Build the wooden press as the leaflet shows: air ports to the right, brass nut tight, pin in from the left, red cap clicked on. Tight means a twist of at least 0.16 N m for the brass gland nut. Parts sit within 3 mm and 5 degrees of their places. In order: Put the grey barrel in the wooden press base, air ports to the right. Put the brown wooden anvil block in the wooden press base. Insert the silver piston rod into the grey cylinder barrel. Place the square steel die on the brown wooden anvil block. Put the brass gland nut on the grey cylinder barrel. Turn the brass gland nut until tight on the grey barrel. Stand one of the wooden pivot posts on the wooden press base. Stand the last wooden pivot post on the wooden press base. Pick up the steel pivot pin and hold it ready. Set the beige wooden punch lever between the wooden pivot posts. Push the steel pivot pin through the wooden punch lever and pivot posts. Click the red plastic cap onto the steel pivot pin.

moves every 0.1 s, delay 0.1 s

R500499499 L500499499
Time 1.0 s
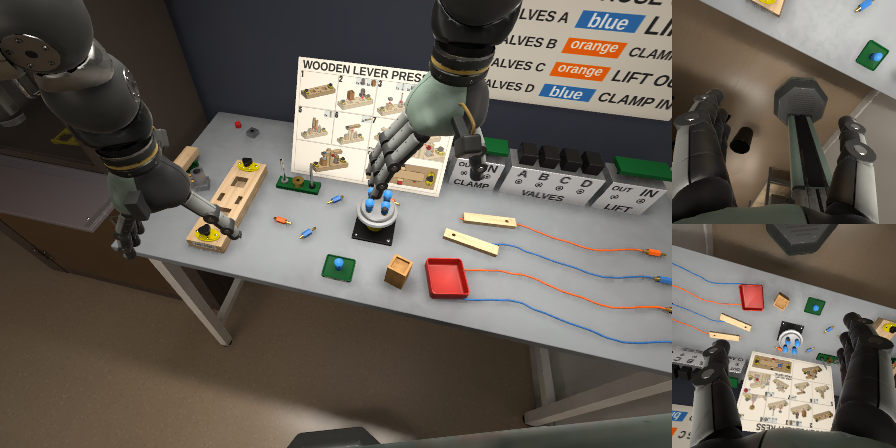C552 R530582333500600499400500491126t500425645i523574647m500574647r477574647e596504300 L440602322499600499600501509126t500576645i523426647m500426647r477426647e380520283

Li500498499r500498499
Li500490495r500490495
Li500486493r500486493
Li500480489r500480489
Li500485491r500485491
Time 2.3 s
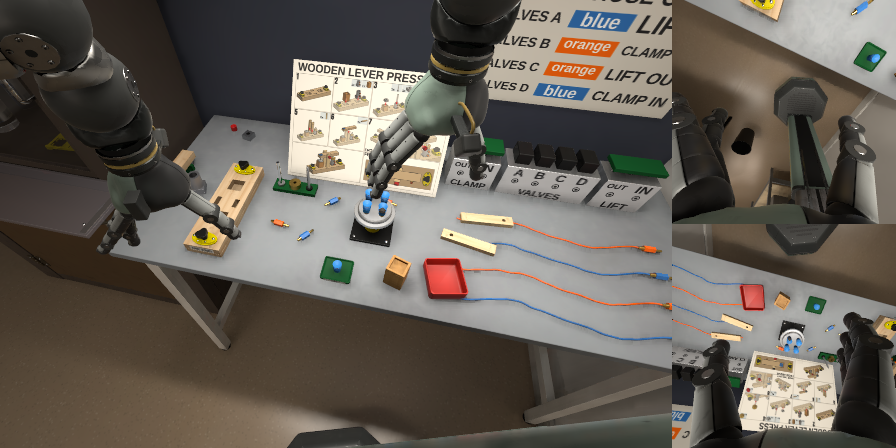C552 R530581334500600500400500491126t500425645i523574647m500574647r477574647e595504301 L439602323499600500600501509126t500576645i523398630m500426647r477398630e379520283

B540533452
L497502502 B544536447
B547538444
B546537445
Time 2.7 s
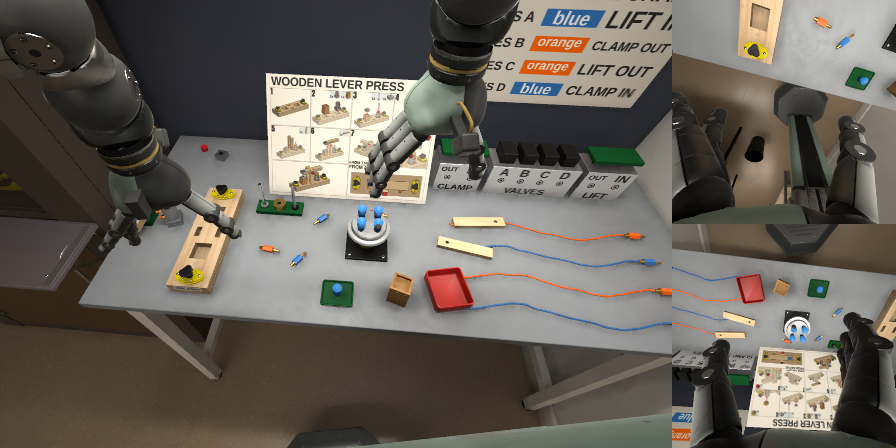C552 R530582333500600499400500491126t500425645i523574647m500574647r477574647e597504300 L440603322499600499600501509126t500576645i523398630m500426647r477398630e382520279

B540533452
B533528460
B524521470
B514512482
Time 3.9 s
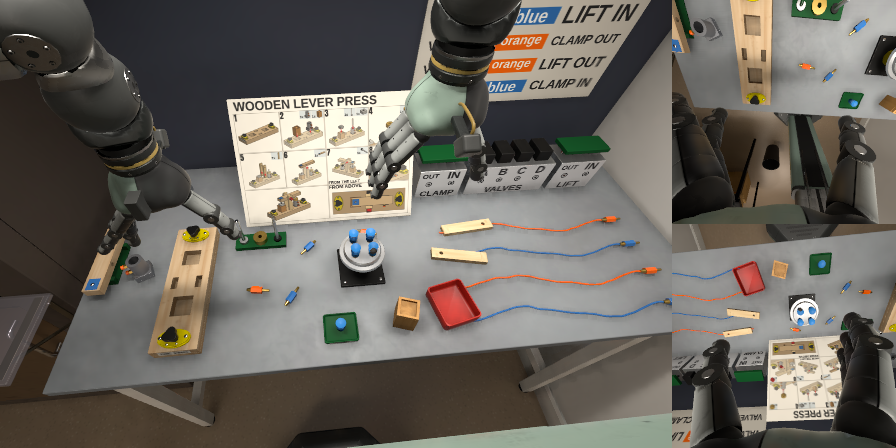C552 R530582333500600499400500491126t500425645i523574647m500574647r477574647e596504299 L440603322499600499600501509126t500576645i523398630m500426647r477398630e380520283

hold
L492506502500492500500t500497500m500503500e498500498
L481514507500484500500t500494500m500507500e494499493
L471521511500476500500t500491500m500509500e492498490
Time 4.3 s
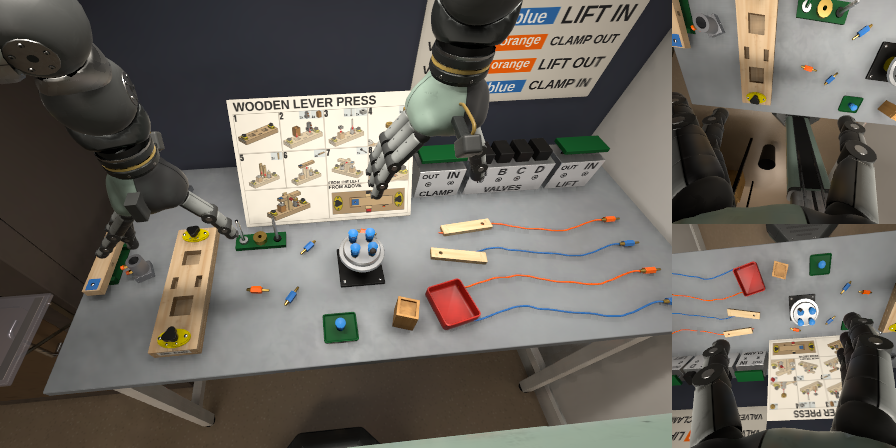C552 R530582333500600499400500491126t500425645i523574647m500574647r477574647e596504300 L436606323499600499598501520125t500573645i523398630m500430647r477398630e378520282

L463526514500469500500t500489500m500510500e492499489
L458529516501464500500t500490500m500510500e489508491
L456531516501462500500t500492500m500511500e486518493
L455532516501462500500t500494500m500511500
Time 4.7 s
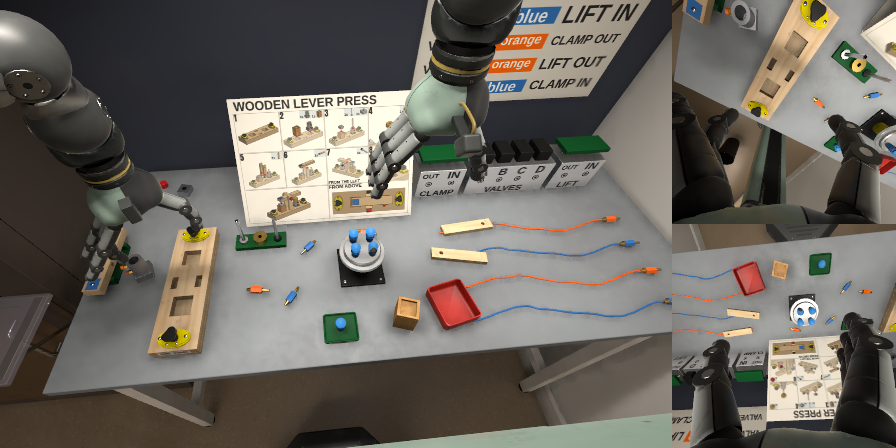C552 R530582333500600499400500491126t500425645i523574647m500574647r477574647e596504300 L421616329500600499579501561104t500562646i523398630m500441647r477398630e375521278

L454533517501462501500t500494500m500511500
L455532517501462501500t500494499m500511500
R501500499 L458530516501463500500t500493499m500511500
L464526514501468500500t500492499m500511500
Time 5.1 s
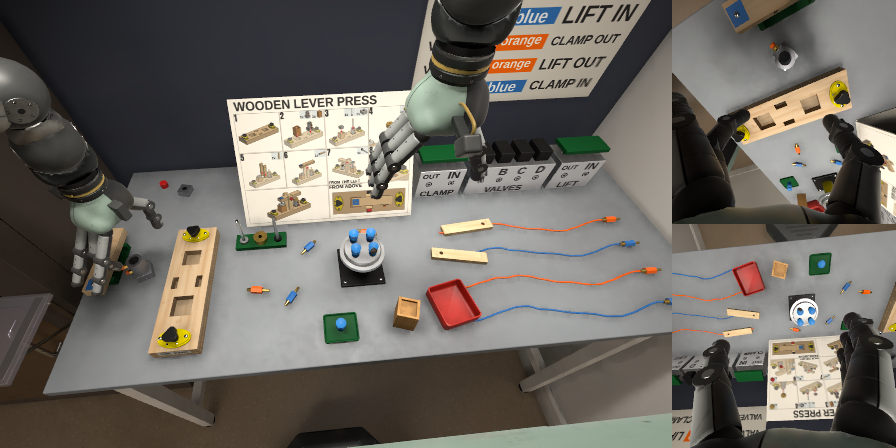C552 R530582333500600499400500491126t500425645i523574647m500574647r477574647e596504299 L401631337500600499533501594084t500555645i523398630m500454647r477398630e370531276

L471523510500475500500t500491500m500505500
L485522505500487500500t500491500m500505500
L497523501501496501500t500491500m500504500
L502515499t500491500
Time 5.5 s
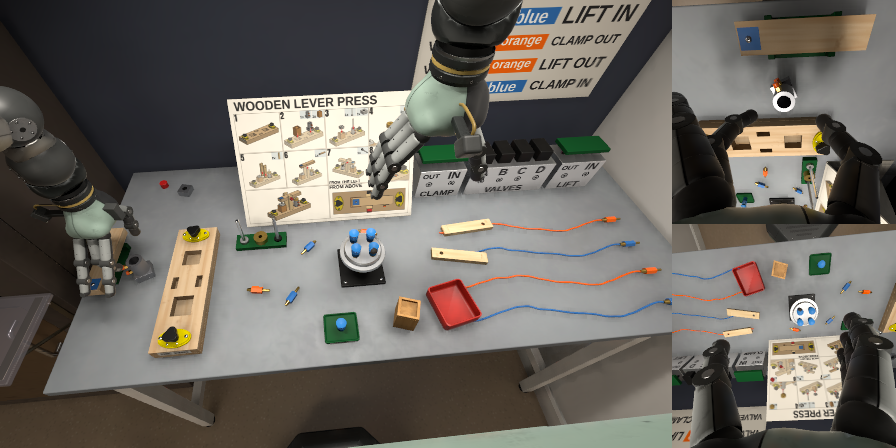C552 R531582333500600499400500491126t500425645i523574647m500574647r477574647e597504300 L390642341500600499503501600067t500546645i523398630m500462647r477398630e369538277

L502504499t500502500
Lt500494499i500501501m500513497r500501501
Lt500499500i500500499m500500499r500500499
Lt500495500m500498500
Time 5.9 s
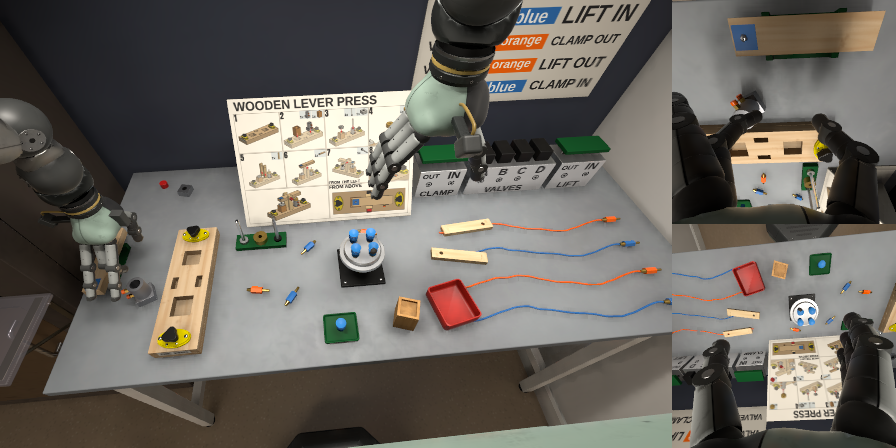C552 R531582333500600499400500491126t500425645i523574647m500574647r477574647e596504300 L390645341499600500503500600054t500541645i523398630m500470646r477398630e369540278

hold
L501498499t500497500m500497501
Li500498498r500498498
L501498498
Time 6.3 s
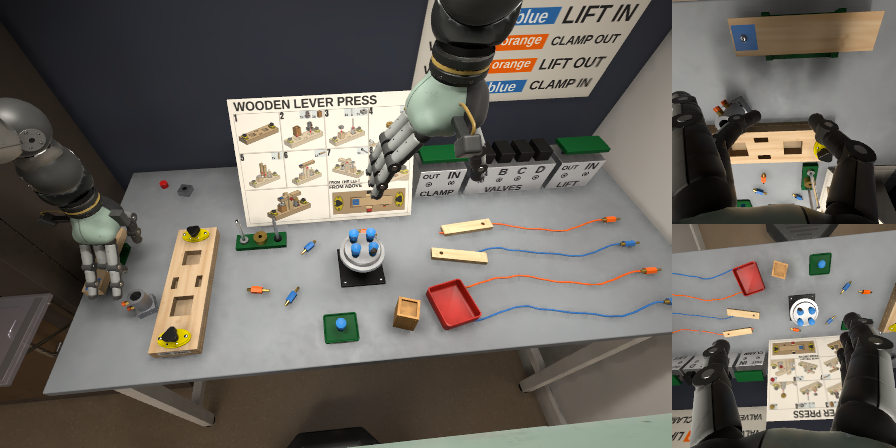C552 R531582333500600499400500491126t500425645i523574647m500574647r477574647e596504299 L390645341499600500503500600056t500538645i523402633m500465647r477402633e369540278

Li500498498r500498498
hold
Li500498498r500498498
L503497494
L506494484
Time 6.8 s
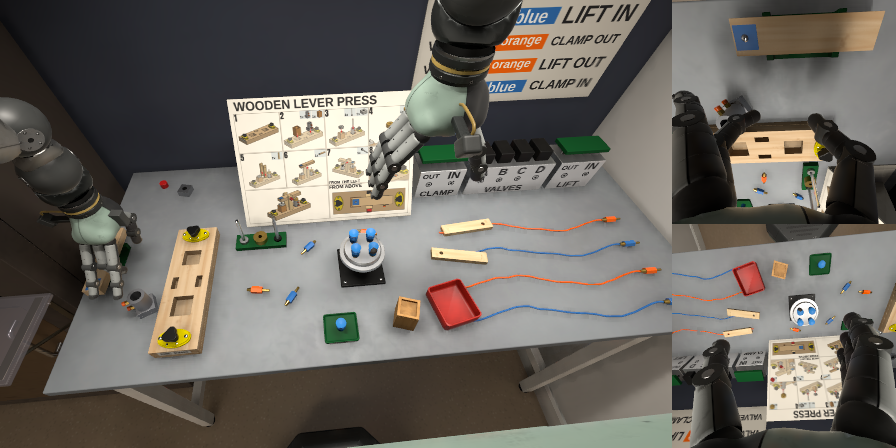C552 R531582333500600499400500491126t500425645i523574647m500574647r477574647e596504300 L390645341499600500503500600055t500538645i523404635m500465647r477404635e369540278

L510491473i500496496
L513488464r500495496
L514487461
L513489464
